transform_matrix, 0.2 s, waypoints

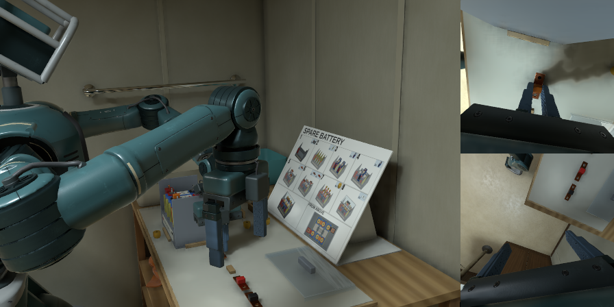R 366 -430 1002, -1 0 -100, 82 58 -1, 110. L 446 -63 816, 0 0 -100, 100 0 0, 17. Base. Camera 158 -999 1289, 32 92 -23, 94 -34 -5
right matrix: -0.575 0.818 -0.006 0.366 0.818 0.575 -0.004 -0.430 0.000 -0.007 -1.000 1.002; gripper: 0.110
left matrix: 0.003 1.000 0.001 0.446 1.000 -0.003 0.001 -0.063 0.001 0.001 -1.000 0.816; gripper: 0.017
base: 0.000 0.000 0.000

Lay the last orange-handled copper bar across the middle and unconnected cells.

right matrix: -0.575 0.818 -0.006 0.366 0.818 0.575 -0.004 -0.430 0.000 -0.007 -1.000 1.003
left matrix: 0.003 1.000 0.001 0.446 1.000 -0.003 0.001 -0.063 0.001 0.001 -1.000 0.820; gripper: 0.000
